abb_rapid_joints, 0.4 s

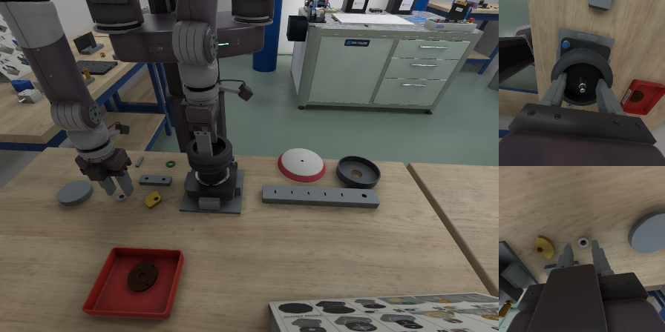R joints 14 39 56 79 3 6 3, 372 -267 38, 0 1 -100, -35 -94 -1, 37. L joints -32 36 32 85 0 27 -78, 409 -28 158, 0 0 -100, 94 -35 0, 56. Torso joints 878. Base. Camera 851 -71 499, -69 23 -68, 30 95 2
T_ROB_R: MoveAbsJ [14.3,38.9,55.7,79.3,3.1,5.9,2.9], vmax, fine, tool0;
T_ROB_R: g_MoveTo 36.8;
T_ROB_L: MoveAbsJ [-31.8,36.2,31.7,84.9,-0.2,27.1,-78.4], vmax, fine, tool0;
T_ROB_L: g_MoveTo 56.5;
Set_torso [878.4];
Set_base [0.0,0.0,0.0];

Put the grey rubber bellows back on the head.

T_ROB_L: MoveAbsJ [-31.8,37.2,31.8,84.2,-0.1,26.8,-78.5], vmax, fine, tool0;
T_ROB_L: g_MoveTo 64.0;
Set_base [0.2,0.0,0.0];
